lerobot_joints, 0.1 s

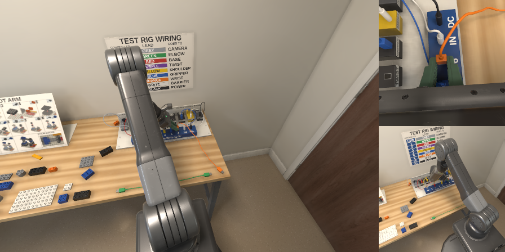R joints -10 61 86 -50 54 138, 608 -84 68, -1 -63 -78, -100 1 0, 16. Torso joints 530. Base. Head -12 44. Camera -88 -16 755, 70 -15 -70, -21 -98 0
{"j1.pos": -10.2, "j2.pos": 60.9, "j3.pos": 85.7, "j4.pos": -49.6, "j5.pos": 54.3, "j6.pos": 138.2, "grip.pos": 15, "t1.pos": 530.0, "forward.pos": 0.0, "left.pos": 0.0, "turn_left.pos": 0.0, "pan.pos": -12.0, "tilt.pos": 44.1}

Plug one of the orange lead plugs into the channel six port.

{"j1.pos": -10.1, "j2.pos": 61.2, "j3.pos": 85.9, "j4.pos": -49.8, "j5.pos": 53.8, "j6.pos": 138.6, "grip.pos": 0, "t1.pos": 529.7, "forward.pos": -0.1, "left.pos": 0.1, "turn_left.pos": 0.0, "pan.pos": -11.9, "tilt.pos": 43.9}
